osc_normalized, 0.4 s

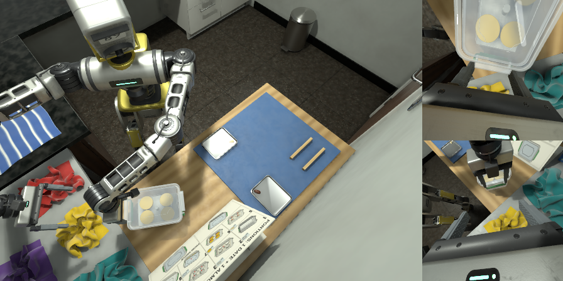R 511 -226 199, -1 71 -71, 100 1 0, 110. L 525 -76 93, 0 0 -100, 100 1 0, 75. Base. Camera 725 230 960, -45 6 -89, 15 99 -1

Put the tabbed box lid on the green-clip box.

[0.000, 0.000, 0.000, 0.000, 0.000, 0.000, -1.00, 0.001, 0.001, -0.046, 0.000, 0.000, 0.000, -0.18, 0.000, 0.000, 0.000]
